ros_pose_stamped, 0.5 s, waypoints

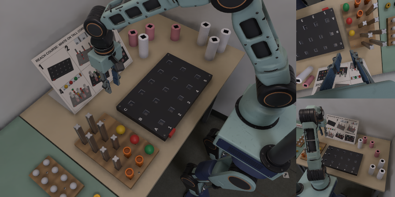R 512 218 237, 0 -1 -100, 0 100 -1, 36. Camera 84 574 929, 33 -46 -82, -80 -59 0
pose: {position: {x: 0.5125, y: 0.2182, z: 0.2367}, orientation: {x: 0.002, y: -1.000, z: 0.004, w: 0.001}}
gripper: {position: 0.0357}

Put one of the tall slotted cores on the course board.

pose: {position: {x: 0.5324, y: 0.3431, z: 0.2049}, orientation: {x: 0.004, y: -1.000, z: 0.002, w: -0.002}}
